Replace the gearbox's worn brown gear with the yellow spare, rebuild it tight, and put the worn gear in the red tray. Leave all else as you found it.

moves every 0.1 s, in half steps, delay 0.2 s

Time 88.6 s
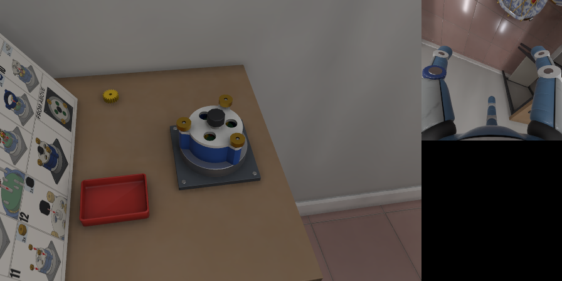C549 R653600324500600500400500491142t500418647i571541647m429541647e647519244

hold
B501499502
B504497506
B508493513
B511489520
B515487526
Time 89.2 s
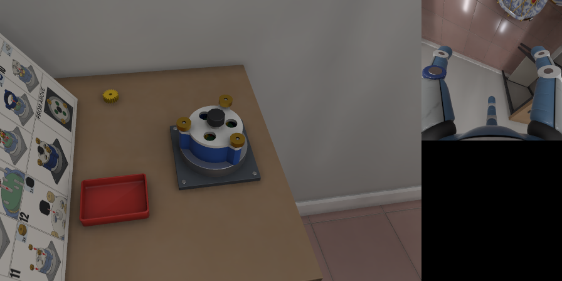C549 R653600326500600500401500489142t500418647i571541647m429541647e647519245

B519484532
B523480538
B526477543
B529475549
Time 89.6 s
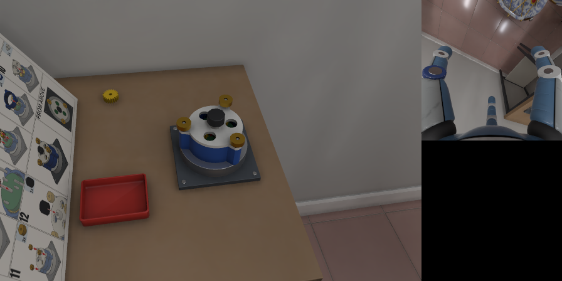C549 R648600334500600500402500481142t500418647i571541647m429541647e649519252

B533473554
B536470559
B539468564
B542466568
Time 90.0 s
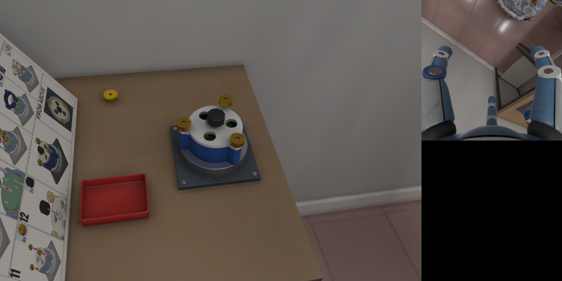C549 R638600347500600500406500465142t500418647i571541647m429541647e652519266

B544465571
B546464574
B547462577
B548461579
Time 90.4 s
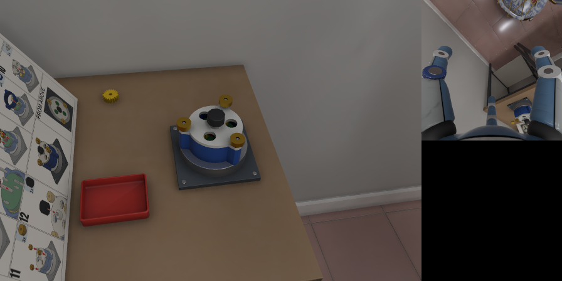C549 R621600362500600500416500446142t500418647i571541647m429541647e652519286

B550460580
B551460582
B551460582
B551460582
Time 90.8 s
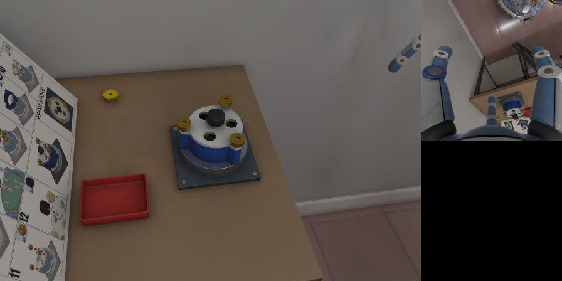C549 R598600375500600500432500427142t500418647i571541647m429541647e647519308

B550460582
B550460581
B550460580
B548461578
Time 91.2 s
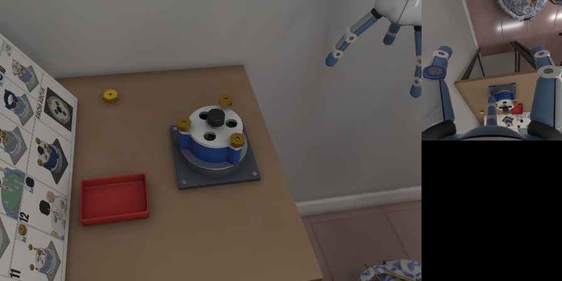C549 R575600381500600500450500414142t500418647i571541647m429541647e636519329

B546463576
B545464573
B543466569
B540467566
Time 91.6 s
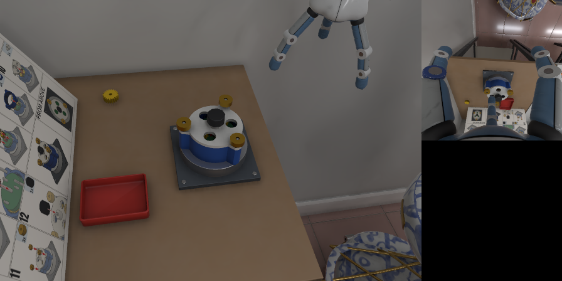C549 R546600382500600500475500403142t500418647i571541647m429541647e621519347

B537469562
B535471557
B531474551
B528477546
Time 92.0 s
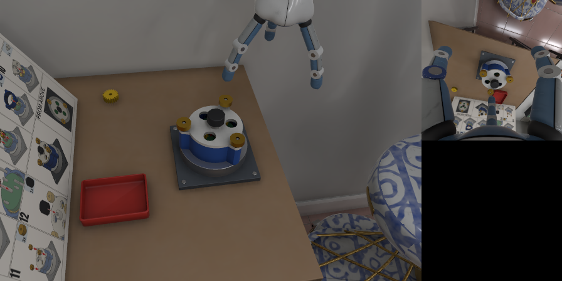C549 R528600378500600500492500400142t500418647i571541647m429541647e606519358

B525479541
B520482535
B517485529
B514488522
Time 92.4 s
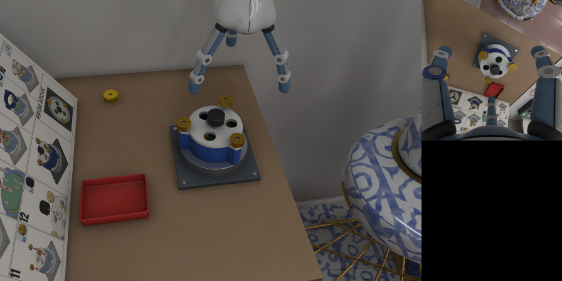C549 R512600372500600500508500400142t500418647i571541647m429541647e593519364

B510491516
B505495510
hold
hold
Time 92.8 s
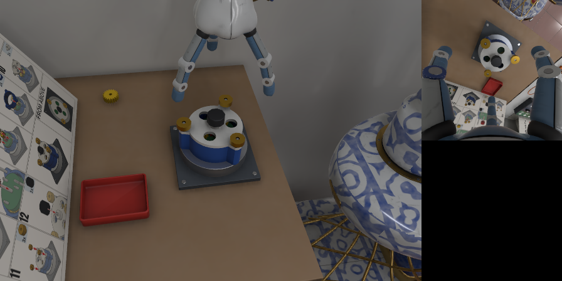C549 R506600369500600500515500401142t500418647i571541647m429541647e586519366

hold
hold
hold
Re498492500
Re496486499
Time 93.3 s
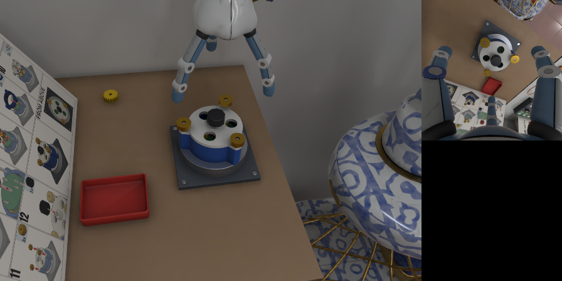C549 R506600368500600500515500401142t500418647i571541647m429541647e586519366

R500502500e496482499
Re494480499
Re492474499
Re492472499
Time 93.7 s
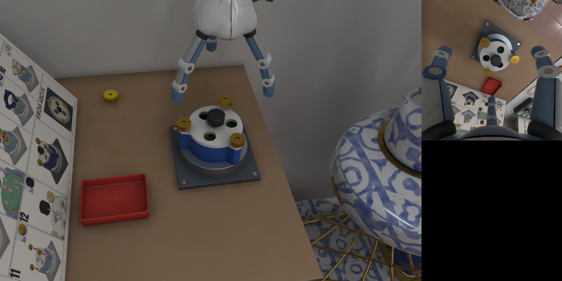C549 R506600368500600500515500401142t500418647i571541647m429541647e585517366

Re489468498
Re487466498
Re487464498
Re486464498
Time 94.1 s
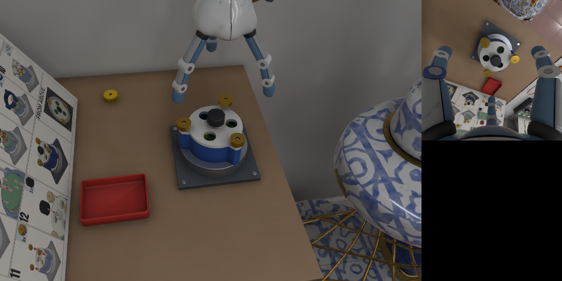C549 R506600368500600500515500401142t500418647i571541647m429541647e584511366

Re484464499
Re483464497
R500500500e483464497
Re481466497
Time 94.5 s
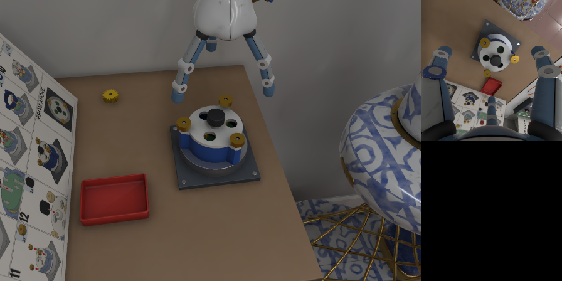C549 R506600368500600500515500401142t500418647i571541647m429541647e580502365

Re481466497
R500498500e481468497
Re484472499
Re486474498
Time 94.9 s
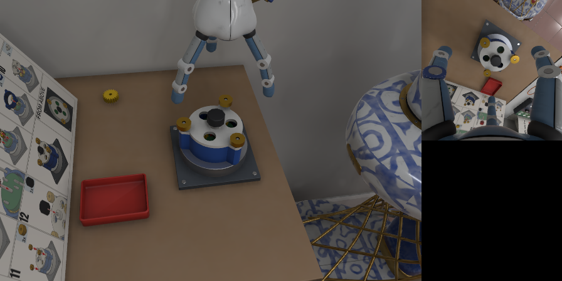C549 R506600368501600500515500401142t500418647i571541647m429541647e576495365

R500498500e486478498
Re487482498
R500498500e490484500
Re494488499
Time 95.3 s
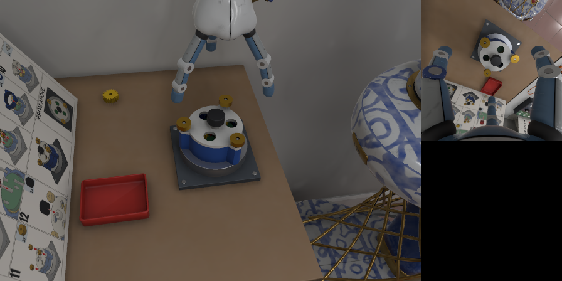C549 R506600368500600500515500401142t500418647i571541647m429541647e572489364

hold
hold
hold
hold
hold
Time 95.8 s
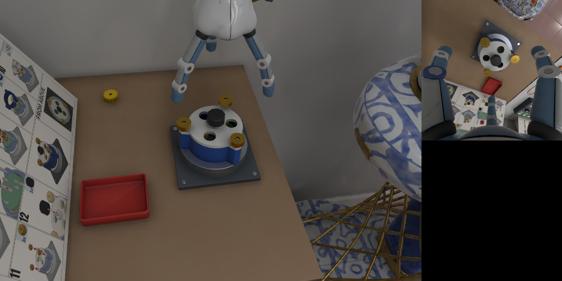C549 R506600368500600500515500401142t500418647i571541647m429541647e570487364

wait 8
R502504498500544500500t500504500i497498500m503498500
R505508495500586500500t500509500i492495500m508495500
R507508495500600500500t500512500i490494500m510494500
R507508495500602500500t500510500i491495500m509495500
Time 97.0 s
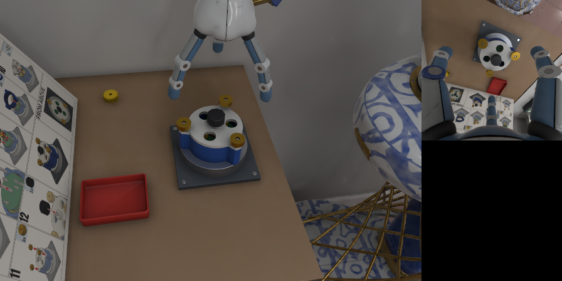C549 R506601368500600500492500400142t500421647i569539647m431539647e570487363

R505510495500600500500t500507500i491495500m509495500
R505510495500600500500t500505500i491495500m509495500
R505508495500598500500t500505500i491495500m509495500e496502474
R505508495498590500500t500506500i491495500m509495500e496502474
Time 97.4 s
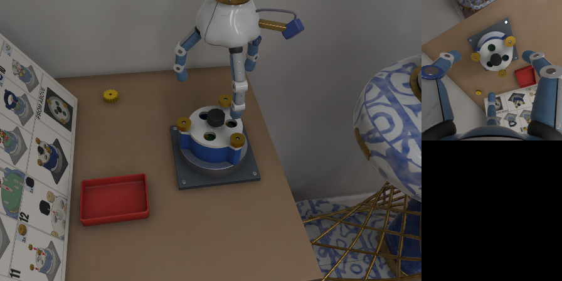C549 R508603367500600500424500435115t500434647i556532647m444532647e570487359

R504506497500556500500t500507500i491495500m509495500
R502502500500518500500t500508500i490495500m509495500
R500498500t500508500i490494500m510494500
Rt500508500i490494500m510494500
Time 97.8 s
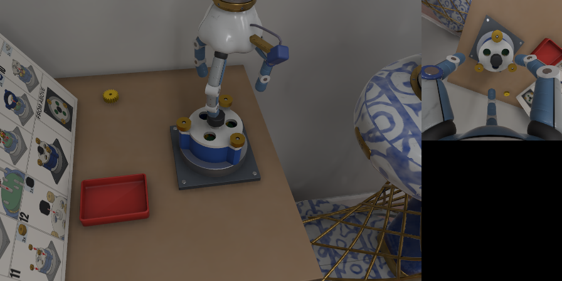C549 R509604366500600500401500483093t500441647i545526647m455526647e569488355

Rt500508500i490494500m511494500
Rt500508500i489494500m511494500
Rt500511500i495497500m505497500
Rt500512499i495497499m505497499
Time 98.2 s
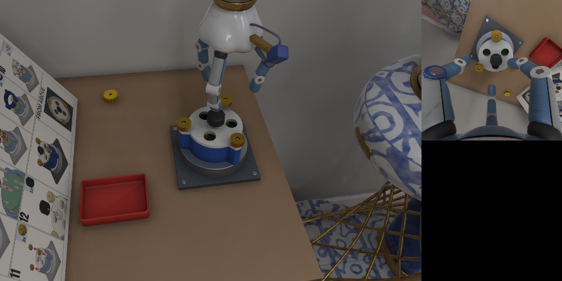C549 R508604366500600500401500483067t500452647i533519647m467519647e570488355

Rt500513500
Rt500505498i490494497m510494497
Rt500517494i476486489m524486489
R500504500t500503500i498499500m502499500
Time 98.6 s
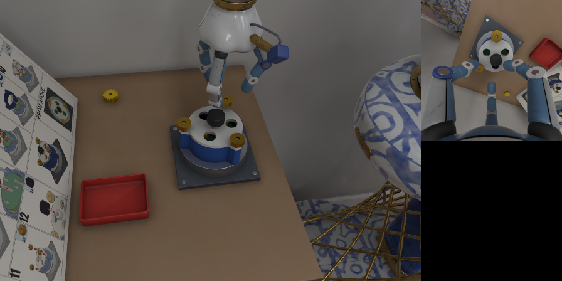C549 R508604366500600500401500483048t500466647i527516646m473516646e570488355

R494524499t500499502i509505503m491505503
R487544498
R487556498500498500500
R491556497
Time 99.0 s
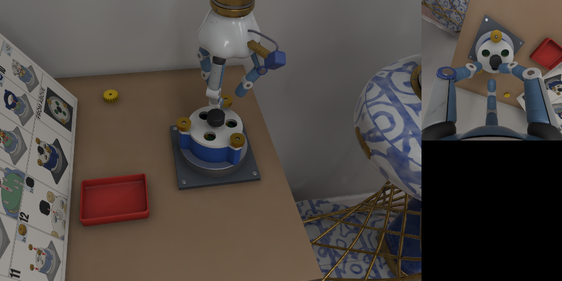C549 R508608366500600500401500483038t500471646i522513645m478513645e568489354

R496542499
R500524500
R500510502
R500502500500500500500
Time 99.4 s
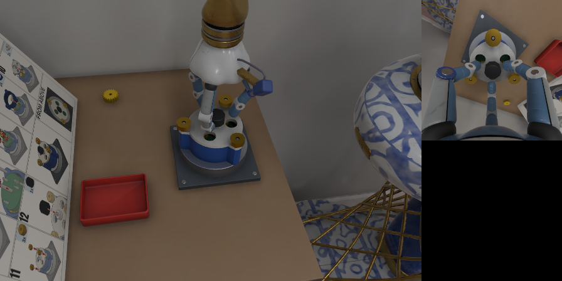C549 R506619365500600500402500482045t500469647i527515646m473515646e559494353

R500500500
Rt500503500i498499500m502499500
Rt500505500i496498500m504498500
Rt500505500
Rt500505500i496498500m504498500
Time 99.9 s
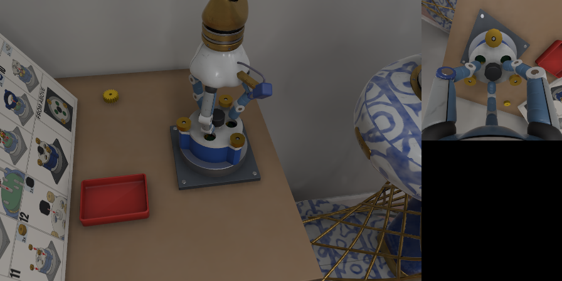C549 R506620365500600500402500482045t500469647i527515646m473515646e558495353

Rt500505500i496498500m504498500
Rt500505500i501500500
Rt500505500m504498500
Rt500499500m503498500
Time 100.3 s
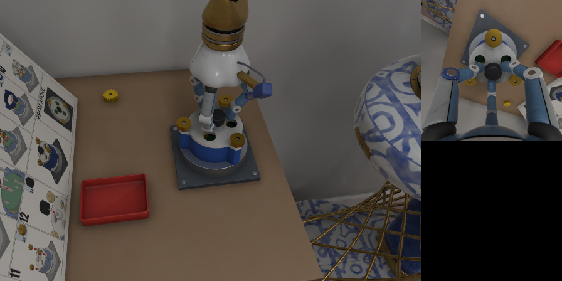C549 R506620365500600500402500482034t500477647i523513647m478513646e558495353

Rm503498500
Rt500499499m504498500
Rm504498500
Rm504498500
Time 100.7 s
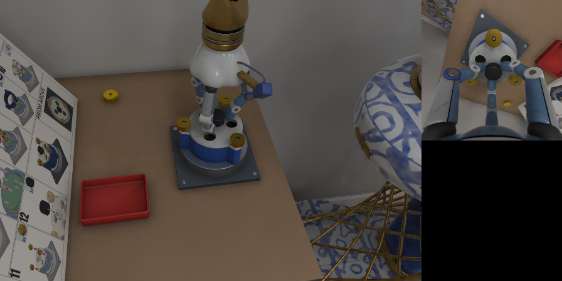C549 R506620365500600500402500482031t500477647i524514646m482510646e558495353

Rt500502499i497499499m502498499
Rt500506498i492496497m507496496
Rt500507497i490495496m509495495
Rt500508497i489494496m510494494
Rt500509496i488493495m512493493
Rt500510496i487493495m513493493
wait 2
R500494500
R500488500
R500480500500502500500t500510496i486492494m514492493
R499478504500508500500t500509496i487492494m512493493
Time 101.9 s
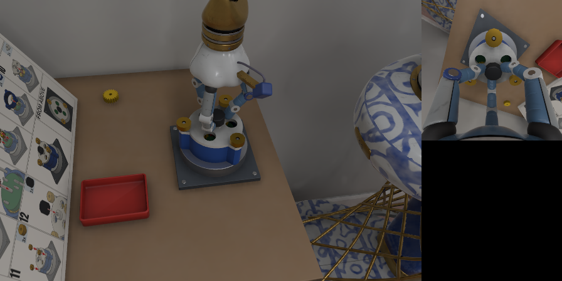C549 R506620366500600500402500482026t500480646i522513646m485509646e559495353

R483478521500532500500
R467478542500558500500
R452488563500578500500t500510496i486492494m513493493
R442504577500590500500t500512495i484491493m515492492
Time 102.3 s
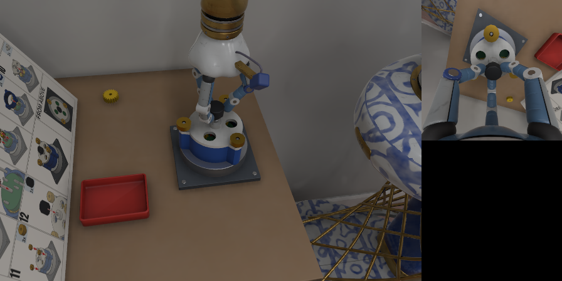C549 R505615367500600500400500494026t500480646i522513646m486508646e560494353

R439520580500596500500t500514494i482490491m517490490
R444536575500596500500i481489491
R451556568500596502500e434574504
R457570556500596502500
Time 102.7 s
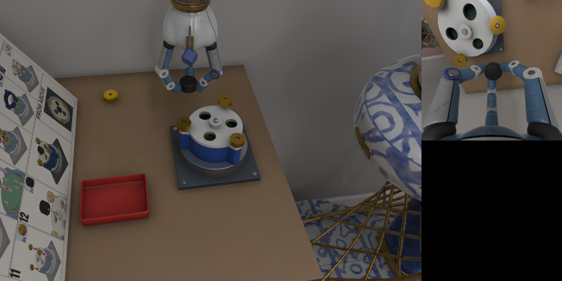C549 R493615383501600500418501557025t500480646i522513646m486508645e550502355

R470578538502590502500
R482580524502580502500
R492562512500558502500
R497542505500534502500
